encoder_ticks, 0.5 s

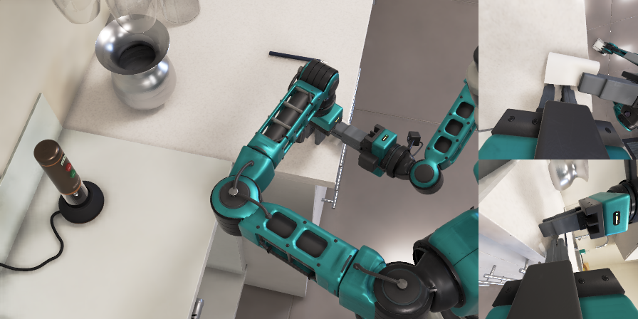R joints 75 14 -119 117 158 90 -151, 441 45 940, 93 34 -13, 18 -9 98, 2. L joints 83 28 -87 93 84 -90 -5, 467 88 923, 0 -1 -100, -94 -34 0, 18. Torso joints 200. Camera -94 521 2168, 42 -19 -89, -51 -86 -6
2902,2210,690,3385,3849,3068,335,2,2989,2361,1059,3107,2999,1028,1994,18,200

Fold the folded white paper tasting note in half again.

2913,2180,668,3368,3871,3080,264,0,2989,2361,1058,3106,2998,1028,1994,17,200
